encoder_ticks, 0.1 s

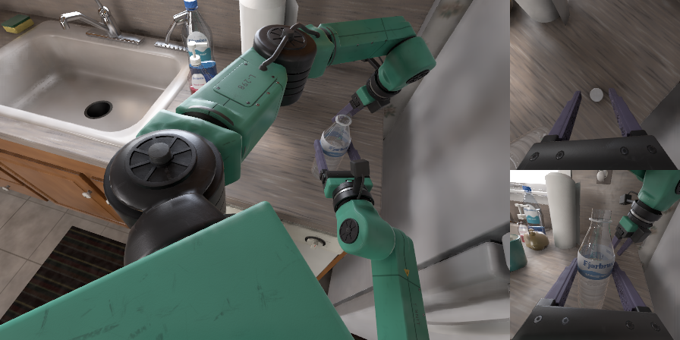R joints 22 -6 -54 78 -139 17 -27, 415 309 106, 46 87 -17, 89 -46 0, 60. L joints 86 42 -95 43 -110 85 96, 550 410 54, -3 40 -92, 100 5 -1, 53. Torso joints 829. Camera 88 66 541, 26 50 -82, 89 -46 0
2302,1977,1431,2930,467,2244,1739,60,3024,2528,970,2539,792,3013,3145,53,829

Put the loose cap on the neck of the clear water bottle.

2302,1978,1430,2931,469,2242,1739,49,2991,2515,970,2517,792,2980,3149,53,829
